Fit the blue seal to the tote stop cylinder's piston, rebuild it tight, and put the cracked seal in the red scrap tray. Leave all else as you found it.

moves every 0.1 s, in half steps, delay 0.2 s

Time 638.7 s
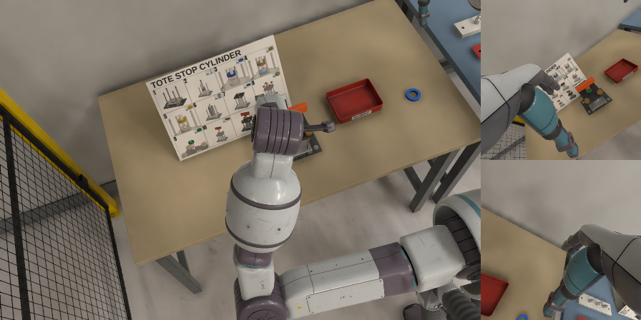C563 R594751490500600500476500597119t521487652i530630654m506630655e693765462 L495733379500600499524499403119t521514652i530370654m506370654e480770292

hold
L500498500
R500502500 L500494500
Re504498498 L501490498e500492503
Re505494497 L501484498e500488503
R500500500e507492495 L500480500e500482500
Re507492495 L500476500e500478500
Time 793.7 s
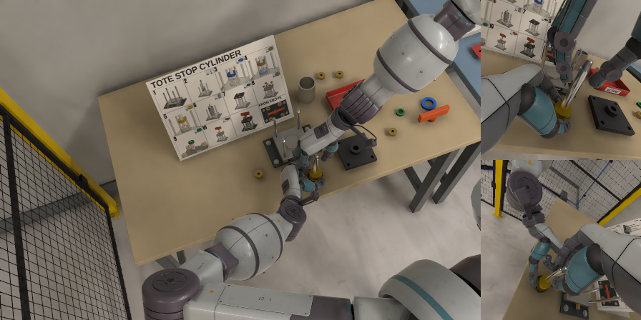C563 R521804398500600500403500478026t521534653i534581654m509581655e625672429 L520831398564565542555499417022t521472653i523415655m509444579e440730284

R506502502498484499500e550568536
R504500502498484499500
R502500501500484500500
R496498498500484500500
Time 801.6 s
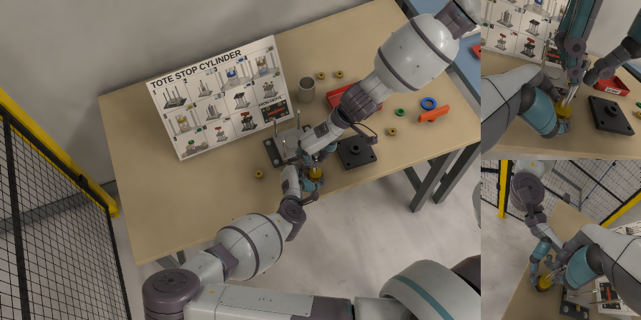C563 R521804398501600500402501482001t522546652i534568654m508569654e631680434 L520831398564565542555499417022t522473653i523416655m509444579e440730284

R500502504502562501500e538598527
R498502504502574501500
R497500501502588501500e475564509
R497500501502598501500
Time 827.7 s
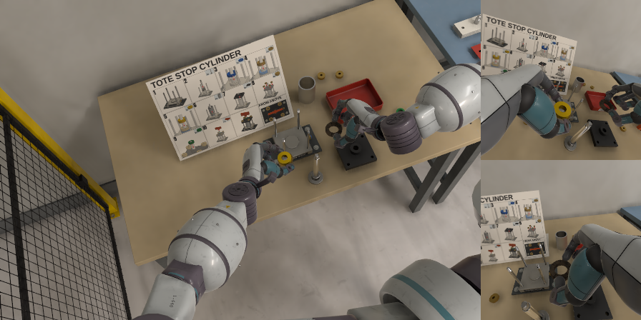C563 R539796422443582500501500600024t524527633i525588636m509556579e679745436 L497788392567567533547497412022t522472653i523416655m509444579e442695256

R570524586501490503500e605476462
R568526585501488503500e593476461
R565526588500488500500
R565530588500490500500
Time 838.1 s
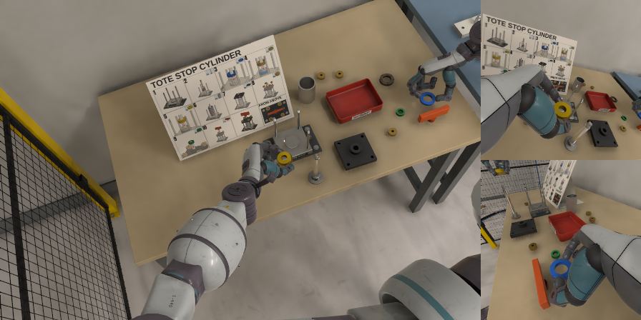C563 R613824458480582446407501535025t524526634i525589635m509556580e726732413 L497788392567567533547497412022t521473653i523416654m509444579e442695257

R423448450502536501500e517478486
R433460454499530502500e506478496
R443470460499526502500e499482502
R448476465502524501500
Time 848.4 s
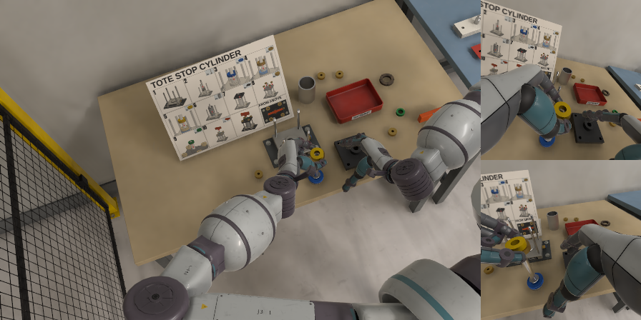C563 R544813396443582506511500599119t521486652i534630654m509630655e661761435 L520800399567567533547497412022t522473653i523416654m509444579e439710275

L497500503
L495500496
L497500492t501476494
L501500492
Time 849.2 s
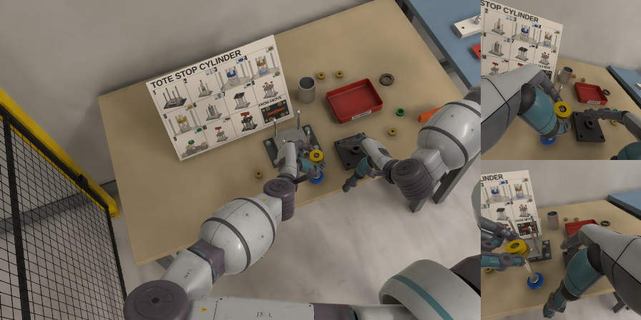C563 R544813396443582506511500599119t521486652i534630654m509630655e661761435 L520800398567567533547497412022t521472653i523416654m509444579e439711274

L502500505
L499500506
L496500505
L493500501
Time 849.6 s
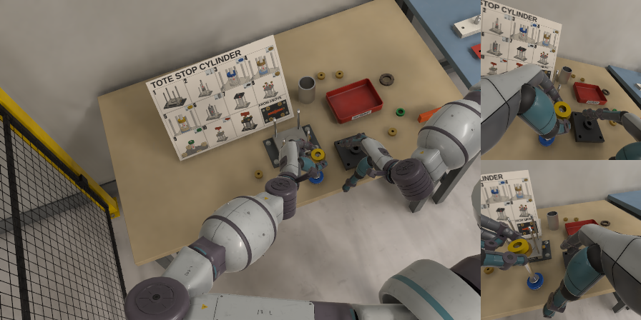C563 R544813396443582506511500599119t521486652i534630654m509630655e661761435 L521801400567567533547497412022t521472653i523416654m509444579e439711276

L496500498
L500502496
L502504496
L501506498
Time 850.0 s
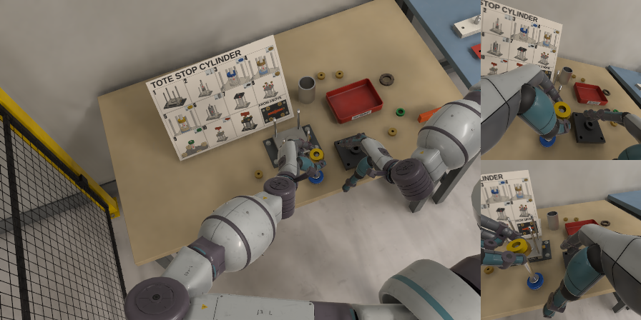C563 R544813396443582506511500599119t521486652i534630654m509630655e661761435 L520801399567567533547497412022t521472653i523416654m509444579e439711275

L500508500
L500510500
L500514500t503476494i503520495
L498516499e499510502
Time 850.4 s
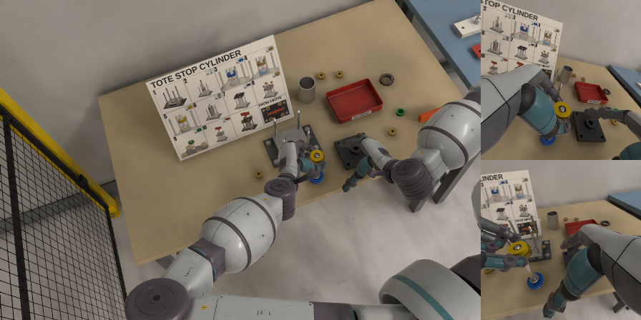C563 R544813396443582506511500599119t521486652i534630654m509630655e661761435 L521803399567567533547497412022t521472653i523416654m509444579e439713275

L497522497e498514499
L496532494e499526497
L496548494e499544497
L497560497e500556500
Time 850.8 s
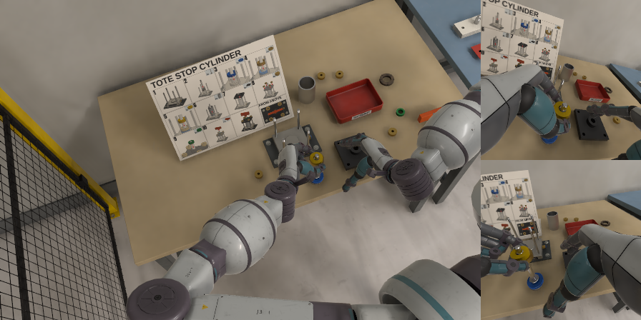C563 R544813396443582506511500599119t521486652i534630654m509630655e661762435 L520808399567567533547497412022t521472653i523415655m509444579e439717275

L498570499e501562503
L500568500e502550510
L501556498e504532517
L501540498e503514519
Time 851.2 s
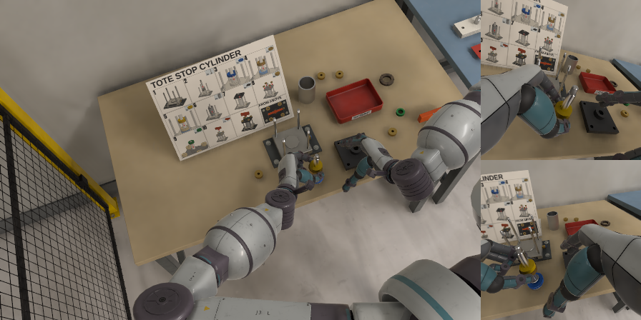C563 R544813396443582506511500599119t521486652i534630654m509630655e661761435 L520823398567567533546497411022t521472653i523415655m509444579e439728277

L500520500e501500513
hold
hold
hold
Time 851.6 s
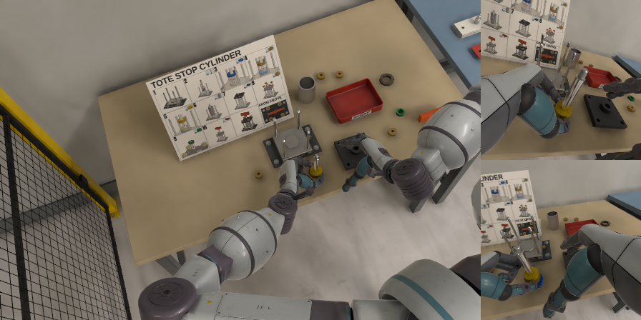C563 R544813396443582506511500599119t521486652i534630654m509630655e661761435 L520827398567567533547497412022t521472653i523415655m509444579e440730279

R484490497498508488500t500508502i500497501m500496500 L502502501500498500500e500500504
R468480493497516477500t500511501i500493501m500493500 L504504502503496499500e501504507
R459474489495520472500t500513501i500490501m500490500 L501508503e502502512
R459476489494520473500t500511500i500490500m500490500e385492499 L500512500e502500512
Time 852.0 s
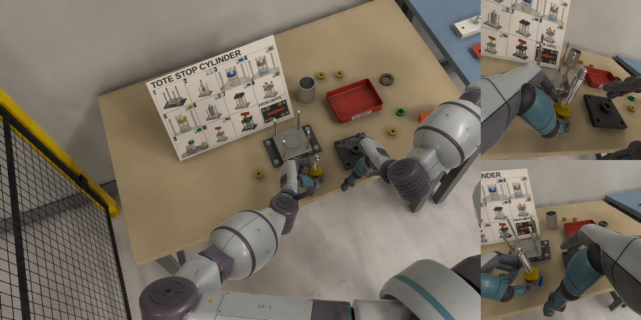C563 R541810396452587509518500598108t521496653i534624655m509625655e651762435 L520828398566566535548498412022t521472653i523415655m509444579e440730280

R465478490493518475500t500510500i500491500m500489500e385440510 L500510500
R470480494494516478500t500511500i500491500m500489500e391398517 L501506498
R470480498494516478500t500511500i500490500m500489500e400394510 L501504498
R464482502493518475500t500511500i500490500m500490500e406414497 L500506500
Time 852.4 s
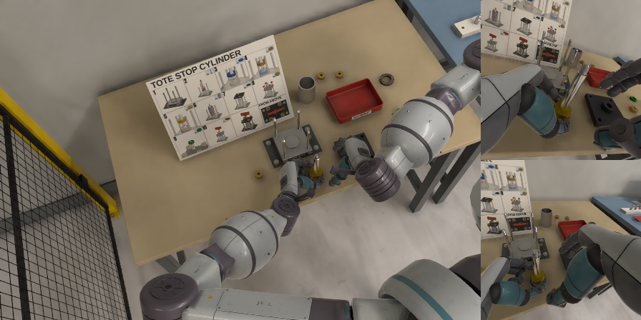C563 R534807394468594510531501595081t521509653i534611655m509611655e628751437 L520830398567566535548498412022t521472653i523415655m509444579e440730281

R459484509489520474500t500510500i500490500m500490500e415426490 Le502496512
R457488514488520473500t500509500i500490500m500489500e425438488 L500502500
R459492520487520475500t500508500i500489500m500489500e435450485
R460496522487520475500t500508500i500489500m500489500e440454483
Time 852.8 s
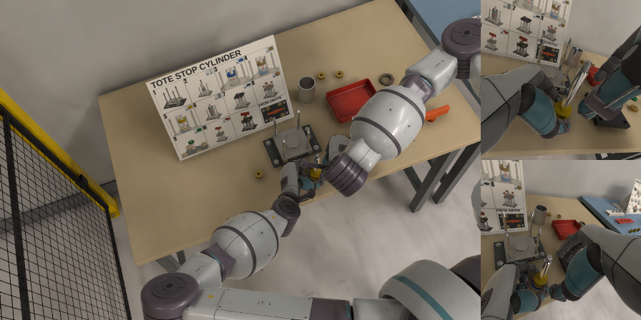C563 R526804396488599506545500589056t521521653i534598655m509597655e610735435 L520830398567566535548498412022t521472653i523415655m509444579e440730283

R465498520487518479500t500509500i500489500m500489500e451460483
R480498511t500502500i500494500m500495500e473474491
R496498505499502497500t500503500i500495500m500496500e493492497
Rt500501499i500498499
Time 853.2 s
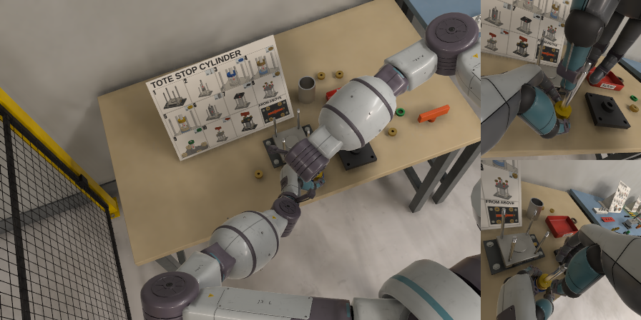C563 R521804399500600500554500584037t521529654i534586655m509586655e600727432 L520830398567566535548498412022t521472653i523415655m509444579e440730283

R502500501500500500500t500505499i500496499m500497499
Rt500502500i500499500m500499500 L500502500500498500500t503485497i502514497
Rt500501500i500499500m500499500 L500500500503490499500t501496499i501504499e500500504
Rt500499500i500502500m500501500 L501500498503486497500t500501500i500499500e501502507
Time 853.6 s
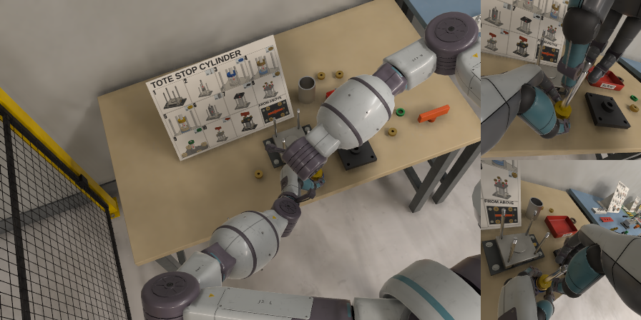C563 R521804399500600500554500584031t522532653i534583654m509584654e600728432 L520830398566566536549498413022t521472653i523415655m509444579e440730283

Ri500501500 L501500498503490497500
Li500499500
L500498500t500501500
Rt500501500 Lt500503500i499497500
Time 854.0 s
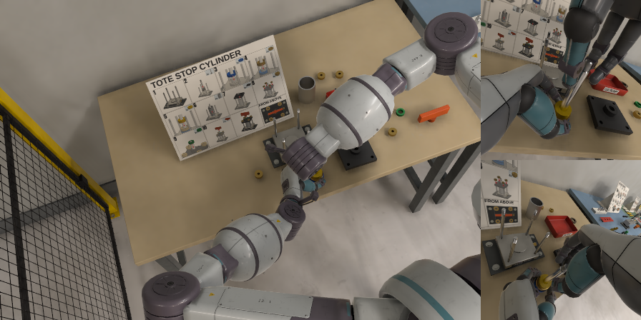C563 R521804399500600500554500584033t521531653i534584654m509585654e600728432 L520830398565564541554499416025t521474653i523413655m509444579e440731283

Lt500505500i499494500m500501505
Lt500503500i499495500m500500507
Lt501500500i500498500m500500507
Lm500500507
Rt500501500i500498500m500498500 Lt500496500i500504500m500501507
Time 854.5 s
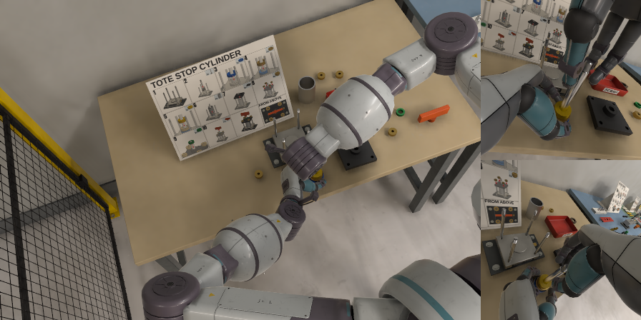C563 R521804399500600500554500584032t522532653i534584654m509585654e600728432 L520830398565564541554499416032t521478653i522407655m509445585e440731283

Rt500504500i500495500m500496500e494488498 Lt500495500i501506500
R500502500m500496500e493480497 Lt500495500i501506500
Ri500495500m500496500e494486498 Lt500501500i501506500
Rt500503500i500495500m500496500 Li500502500
